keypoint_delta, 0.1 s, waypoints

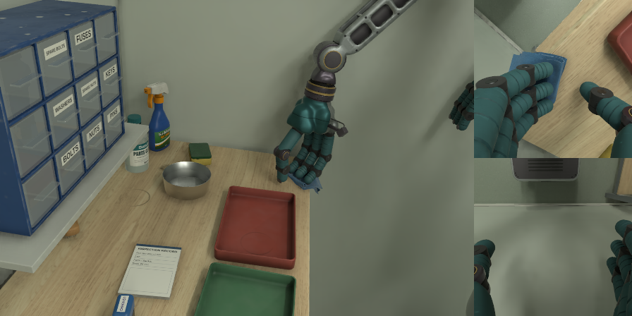R 781 430 1062, 0 100 0, -99 0 15, 202, tips 0 -119 232, 37 116 235, 0 116 235, -37 116 235. L 230 638 1071, -12 99 -10, -79 -15 -60, 46, tips 0 62 232, 37 -12 234, 0 -12 234, -37 -12 234. Camera 669, 3 49 87, 100 -7 0

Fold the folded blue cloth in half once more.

R500499500499501500499500500 L490500503475499556509501488t500501499i500499501m500499501r500498501
